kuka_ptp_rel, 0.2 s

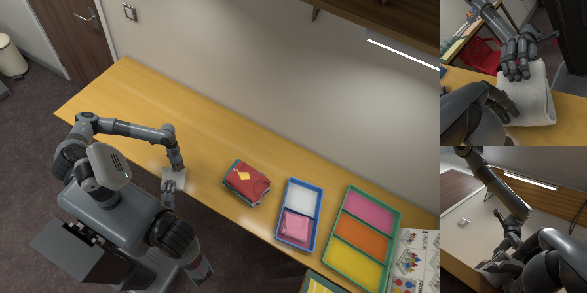R joints -6 28 -64 78 -136 -67 152, 328 25 838, 86 41 -31, 28 14 95, 10, tips 17 35 123, 25 62 125, 6 62 124, -14 60 121. L joints 45 49 -68 107 89 -64 -66, 432 67 853, 7 8 -99, 52 85 10, 44, tips 17 -17 123, 26 -77 125, 6 -77 124, -15 -77 121. Torso joints 739. Base. Camera -33 -331 2115, 48 16 -86, 49 -86 11

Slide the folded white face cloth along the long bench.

R: PTP_REL {A1 -0.04, A2 0.43, A3 0.04, A4 1.09, A5 0.34, A6 0.55, A7 -0.47}
R: GRIP(22.8)
R: SET_thumb({thumb_x 0.0, thumb_y -4.7, thumb_z 0.2})
R: SET_index({index_x 0.1, index_y 2.0, index_z 0.0})
R: SET_middle({middle_x 0.0, middle_y 1.2, middle_z 0.5})
R: SET_ring({ring_x -0.1, ring_y 1.2, ring_z -0.2})
L: PTP_REL {A1 0.01, A2 -0.03, A3 0.00, A4 -0.06, A5 0.03, A6 -0.01, A7 -0.04}
L: GRIP(44.3)
